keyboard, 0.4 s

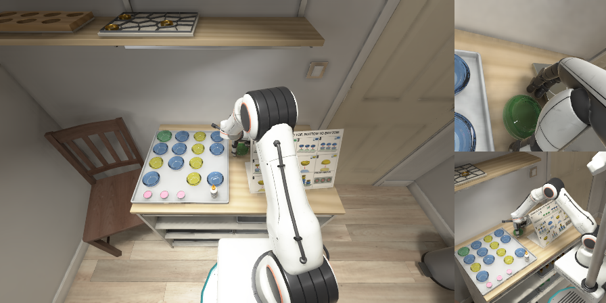R 84 806 694, 1 100 1, 64 -1 77, 104, tips 21 4 177, 33 129 178, 9 129 178, -14 57 94, -30 55 84. Base. Head 0 50. Camera 828, 0 77 64, 100 0 0

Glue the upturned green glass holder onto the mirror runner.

> d2 s1
